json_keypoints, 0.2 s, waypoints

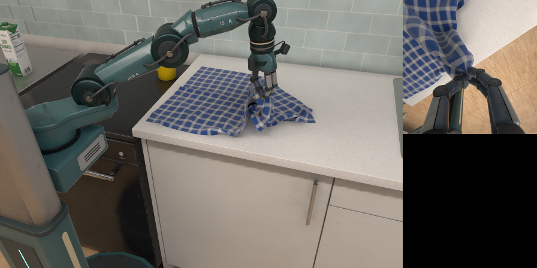R 331 -503 225, 4 -8 -100, -53 -84 5, 0, tips 0 -8 123, 10 2 124, -10 3 123. Camera -503 -665 699, 75 31 -58, 36 -93 -4
{"arm": {"points": [326.9, -494.0, 344.4, 336.6, -494.9, 224.4, 325.9, -511.8, 225.3], "thumb": [0.0, -7.6, 122.5], "index": [9.7, 2.5, 124.1], "middle": [-9.7, 3.0, 123.0]}}

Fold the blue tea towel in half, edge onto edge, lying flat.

{"arm": {"points": [312.3, -519.4, 332.6, 326.2, -531.0, 213.5, 317.0, -548.6, 215.9], "thumb": [0.0, 21.4, 102.9], "index": [9.7, -22.2, 108.4], "middle": [-9.7, -18.7, 109.6]}}
